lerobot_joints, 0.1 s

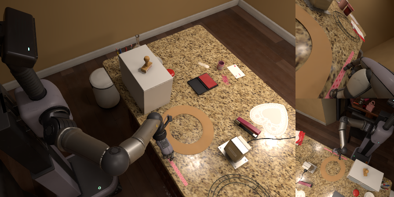R joints 130 61 30 110 -109 -87 133, 441 -366 12, 0 -1 -100, 2 -100 1, 38, tips 13 5 104, 13 74 105, 5 36 63, -8 34 55. Torso joints 781. Camera 166 -666 1026, 29 50 -82, 87 -49 0
{"j1.pos": 130.0, "j2.pos": 60.9, "j3.pos": 29.7, "j4.pos": 109.5, "j5.pos": -109.4, "j6.pos": -86.6, "j7.pos": 133.4, "grip.pos": 47, "thumb_x.pos": 12.6, "thumb_y.pos": 4.6, "thumb_z.pos": 104.1, "index_x.pos": 12.7, "index_y.pos": 73.5, "index_z.pos": 105.2, "middle_x.pos": 5.0, "middle_y.pos": 36.4, "middle_z.pos": 62.7, "ring_x.pos": -8.4, "ring_y.pos": 34.0, "ring_z.pos": 55.2, "t1.pos": 781.2}

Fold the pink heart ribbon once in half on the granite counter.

{"j1.pos": 129.4, "j2.pos": 60.8, "j3.pos": 29.5, "j4.pos": 109.3, "j5.pos": -109.7, "j6.pos": -86.0, "j7.pos": 133.6, "grip.pos": 47, "thumb_x.pos": 12.7, "thumb_y.pos": 4.5, "thumb_z.pos": 104.1, "index_x.pos": 12.7, "index_y.pos": 73.7, "index_z.pos": 105.2, "middle_x.pos": 5.0, "middle_y.pos": 36.4, "middle_z.pos": 62.8, "ring_x.pos": -8.3, "ring_y.pos": 34.0, "ring_z.pos": 55.3, "t1.pos": 781.2}
